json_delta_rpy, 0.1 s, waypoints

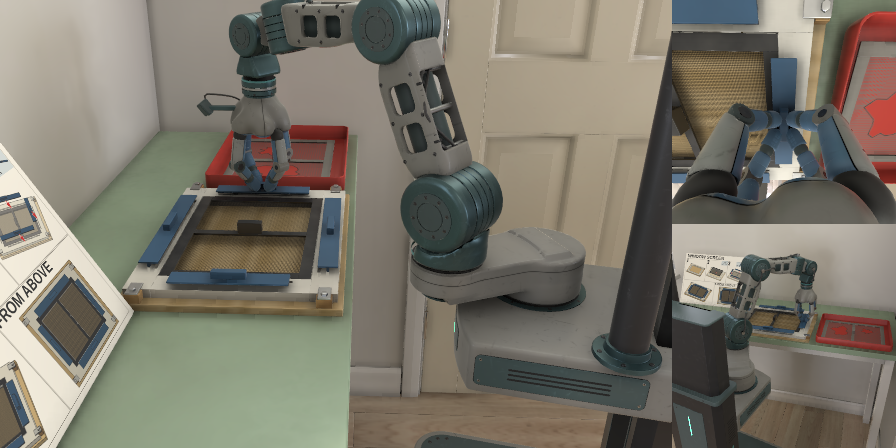R 553 -81 38, 0 0 -100, -53 -85 0, 16, tips 0 -17 156, 17 0 157, 0 17 156, -18 0 156. Base. Camera 130 1011 487, 23 -88 -42, -97 -25 1

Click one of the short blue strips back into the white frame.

{"arm": {"position": {"x": 0.3, "y": -2.0, "z": 0.5}, "rotation": {"roll": 0.0, "pitch": 0.0, "yaw": 0.8}, "grip": 0.01, "thumb": {"thumb_x": 0.0, "thumb_y": 18.8, "thumb_z": -10.1}, "index": {"index_x": -30.8, "index_y": 0.0, "index_z": -20.2}, "middle": {"middle_x": 0.0, "middle_y": -29.6, "middle_z": -19.3}, "ring": {"ring_x": 29.5, "ring_y": 0.0, "ring_z": -19.5}}, "base": {"forward": 0.1, "left": 0.0, "turn_left": 0.0}}
